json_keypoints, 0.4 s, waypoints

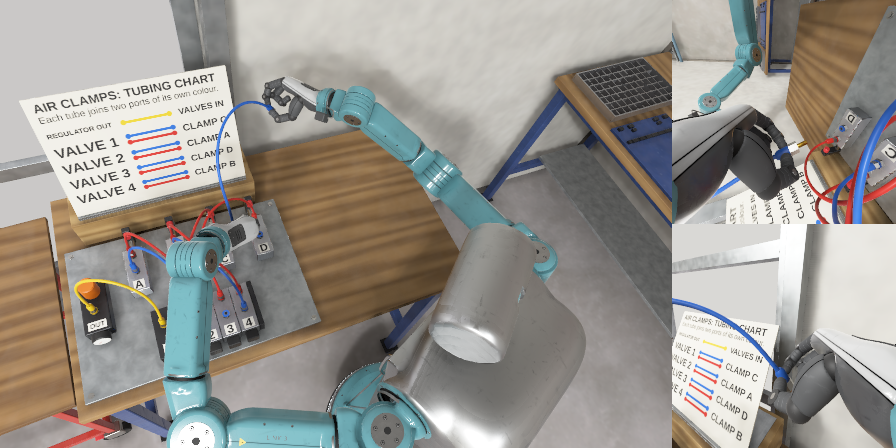R 750 -68 332, 41 60 -68, 91 -22 35, 2, tips 19 34 106, 19 57 107, 7 45 62. L 598 161 257, 66 -21 -72, 31 95 0, 1, tips 18 -35 106, 20 -58 108, 7 -46 62. Base. Camera 171 419 1125, 28 -43 -86, -70 -70 12
{"right": {"points": [700.4, -140.3, 414.1, 740.0, -65.5, 328.4, 759.9, -70.4, 336.1], "thumb": [18.8, 34.4, 106.1], "index": [19.0, 57.3, 107.0], "middle": [6.7, 45.3, 61.8]}, "left": {"points": [518.5, 186.4, 342.8, 601.2, 170.9, 256.5, 594.6, 150.5, 256.6], "thumb": [18.1, -35.1, 105.6], "index": [19.7, -57.6, 107.5], "middle": [6.6, -45.6, 62.4]}, "base": [0.0, 0.0, 0.000]}

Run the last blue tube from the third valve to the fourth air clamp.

{"right": {"points": [695.6, -139.8, 416.8, 736.1, -65.2, 331.3, 755.1, -69.9, 338.8], "thumb": [19.8, 41.8, 103.0], "index": [20.5, 48.0, 100.9], "middle": [6.7, 45.4, 61.7]}, "left": {"points": [514.2, 187.7, 344.4, 596.9, 171.5, 258.4, 590.8, 152.4, 258.5], "thumb": [19.2, -43.3, 101.5], "index": [20.5, -49.9, 103.1], "middle": [6.7, -44.7, 62.3]}, "base": [-87.4, 28.6, -0.012]}
